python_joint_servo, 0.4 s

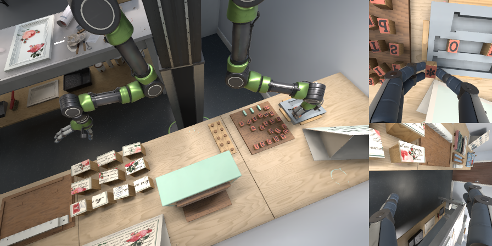R joints 70 -15 125 0 -100 0, 218 -594 1083, 26 -72 -65, 22 -61 76, 126, tips 0 -75 146, 12 74 147, -12 74 147. L joints 64 -1 91 -25 -61 -137, 232 614 928, 1 -5 -100, -19 98 -5, 18, tips 0 18 145, 12 -16 147, -12 -16 147. Torso joints 828. Base. Camera 611 -22 1799, -46 -2 -89, 15 98 -10
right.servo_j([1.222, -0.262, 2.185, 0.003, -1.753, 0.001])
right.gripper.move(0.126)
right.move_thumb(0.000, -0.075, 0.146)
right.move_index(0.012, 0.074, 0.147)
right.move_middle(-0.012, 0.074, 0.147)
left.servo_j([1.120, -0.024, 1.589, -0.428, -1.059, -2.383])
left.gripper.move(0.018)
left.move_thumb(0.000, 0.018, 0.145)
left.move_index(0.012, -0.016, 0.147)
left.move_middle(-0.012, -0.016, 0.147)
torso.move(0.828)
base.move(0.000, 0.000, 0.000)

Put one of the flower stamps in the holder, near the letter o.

left.servo_j([1.150, 0.030, 1.473, -0.434, -0.984, -2.382])
left.gripper.move(0.003)
left.move_thumb(0.000, 0.011, 0.142)
left.move_index(0.012, -0.010, 0.145)
left.move_middle(-0.012, -0.010, 0.144)
